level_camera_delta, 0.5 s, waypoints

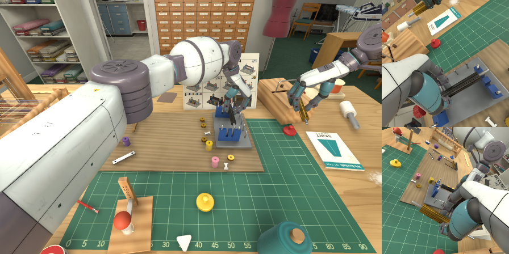R 418 367 534, 0 100 0, -97 0 26, 16, tips 22 41 152, 33 77 154, 9 77 154. L 187 465 651, -28 96 0, -96 -28 3, 16, tips 21 -39 152, 33 -75 154, 9 -75 154. Base. Head 0 41. Camera 583, 0 66 75, 100 0 0

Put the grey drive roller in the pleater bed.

R500498499500500500486t503526490i498486495m499488495 L500506500501500499485t502474491i498513496m499513494 B500500500 E500501
